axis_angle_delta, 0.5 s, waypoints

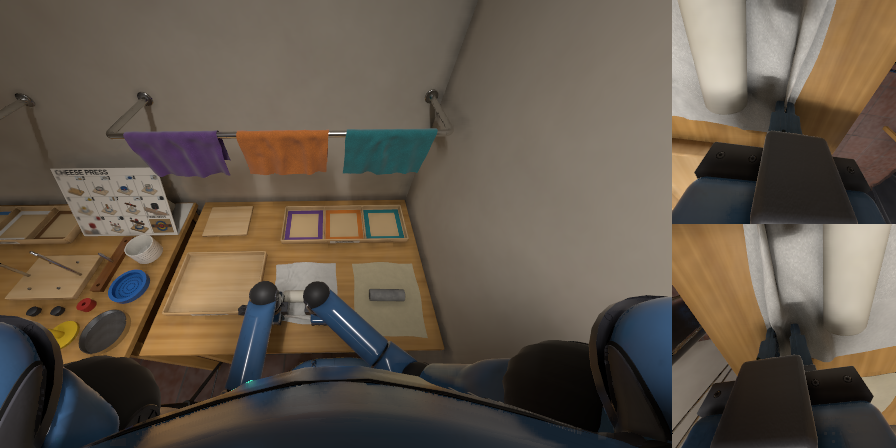R 317 45 13, 0 0 -100, 100 -3 0, 20. L 322 190 13, 0 0 -100, -100 3 0, 2. Base. Camera 102 -2 857, 59 -2 -80, -3 -100 0

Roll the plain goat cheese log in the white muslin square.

right position: 0.2 -0.1 -0.2; rotation: 0.80 0.59 0.13 0.1; gripper: 0.6
left position: 0.2 0.0 -0.1; rotation: -1.00 0.06 -0.06 0.1
base: 0.0 0.0 0.0
